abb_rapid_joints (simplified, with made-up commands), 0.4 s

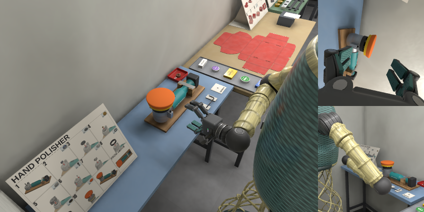R joints 27 38 95 141 -52 107 -10, 485 -87 188, 96 -20 -17, 17 -4 99, 100. Torso joints 805. Base. Camera 162 527 929, 44 -55 -71, -80 -59 -4
MoveAbsJ [27.4,38.4,94.8,141.3,-52.2,106.7,-10.1], v10, fine, tool0;
g_MoveTo 99.8;
Set_torso [804.7];
Set_base [0.0,0.0,0.0];

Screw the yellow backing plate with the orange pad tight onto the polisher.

MoveAbsJ [16.9,25.7,104.2,141.0,-59.0,112.4,-24.1], v150, fine, tool0;
g_MoveTo 112.0;
